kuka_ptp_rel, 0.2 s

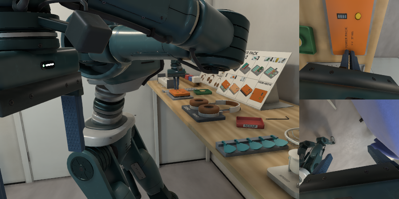R joints 88 18 73 113 85 107 48, 164 -571 1075, 0 0 -100, 0 -100 0, 110. L joints 73 120 -105 75 107 -64 -126, 80 726 895, 0 0 -100, -97 -23 0, 6. Torso joints 421. Base. Camera 340 -756 1200, -28 93 -24, 96 28 -4

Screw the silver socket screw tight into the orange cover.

L: PTP_REL {A1 0.46, A2 0.05, A3 -0.09, A4 -0.01, A5 -0.36, A6 -0.23, A7 -5.33}
L: GRIP(4.9)
